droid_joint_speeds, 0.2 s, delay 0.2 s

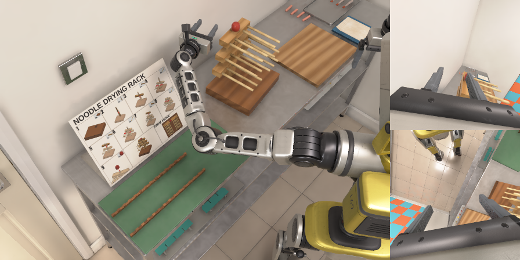R joints 117 5 -68 81 -64 115 -92, 340 29 445, 0 0 -100, 0 100 0, 110. L joints 16 66 14 71 126 -45 117, 543 570 361, 96 -28 1, -28 -96 -1, 54. Torso joints 477. Base. Camera -570 426 1253, 58 10 -81, 17 -99 0

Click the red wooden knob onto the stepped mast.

done
